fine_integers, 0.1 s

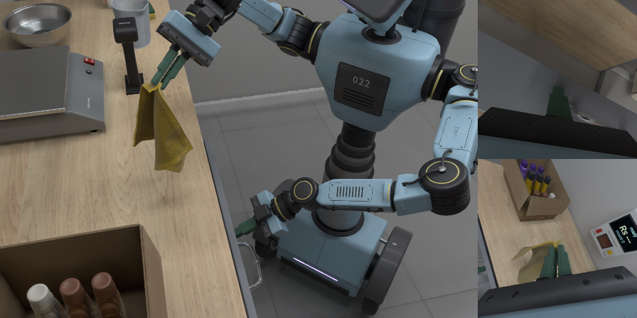R 590 -251 476, 79 -15 -59, 37 -64 67, 5. L 534 -111 37, 56 -62 -55, 60 76 -24, 0. Camera 1127 262 981, -61 -38 -70, -54 84 1
58984,-25081,47565,22379,9333,10271,478,53399,-11090,3654,5904,21508,-6390,0

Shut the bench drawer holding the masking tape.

60859,-23288,48799,21241,10142,10646,399,55667,-14284,4501,6034,19943,-6981,0
